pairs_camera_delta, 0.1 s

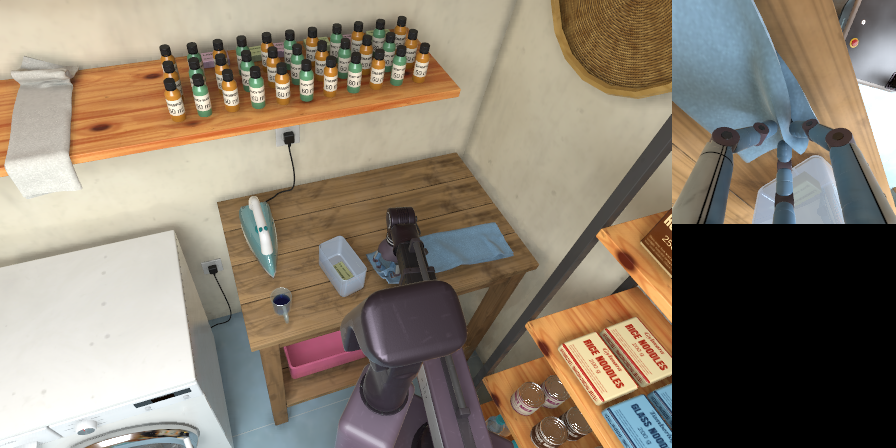R 171 143 1453, -4 63 77, -66 56 -50, 18, tips 0 -17 146, 13 8 145, -15 9 147. Camera 1250, 4 -64 -77

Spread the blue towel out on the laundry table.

position x=+0 y=+0 z=+0 grip=-17 thumb thumb_x=+0 thumb_y=+9 thumb_z=-4 index index_x=-10 index_y=-6 index_z=-5 middle middle_x=+12 middle_y=-7 middle_z=-6
